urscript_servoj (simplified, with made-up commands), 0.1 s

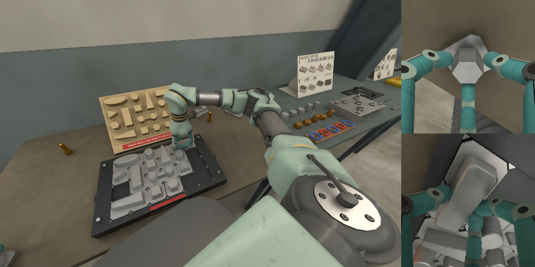R joints 82 42 -81 105 -133 116 34, 489 -203 30, 0 2 -100, -98 17 0, 25, tips 0 -30 147, 5 14 140, -6 14 140. L joints 91 73 -97 112 -123 101 -18, 412 410 8, 0 0 -100, 90 -43 0, 42, tips 0 29 147, 25 -14 147, -25 -14 147. Torso joints 323. Base. Camera 95 -45 493, 61 -40 -69, -55 -84 0
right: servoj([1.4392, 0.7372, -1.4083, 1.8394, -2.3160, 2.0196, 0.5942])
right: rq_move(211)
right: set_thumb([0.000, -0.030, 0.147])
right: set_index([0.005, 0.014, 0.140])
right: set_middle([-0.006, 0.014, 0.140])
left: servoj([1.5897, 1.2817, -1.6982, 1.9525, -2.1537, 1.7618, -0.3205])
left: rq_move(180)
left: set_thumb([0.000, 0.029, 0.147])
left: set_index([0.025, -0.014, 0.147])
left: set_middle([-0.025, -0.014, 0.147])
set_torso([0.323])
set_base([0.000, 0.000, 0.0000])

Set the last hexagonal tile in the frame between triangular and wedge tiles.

right: servoj([1.4385, 0.7377, -1.4079, 1.8370, -2.3152, 2.0176, 0.5924])
right: rq_move(238)
right: set_thumb([0.000, -0.004, 0.136])
right: set_index([-0.009, 0.001, 0.129])
right: set_middle([0.008, 0.002, 0.130])
left: rq_move(188)
left: set_thumb([0.000, 0.025, 0.147])
left: set_index([0.021, -0.012, 0.147])
left: set_middle([-0.021, -0.012, 0.147])
set_base([0.000, 0.000, 0.0006])
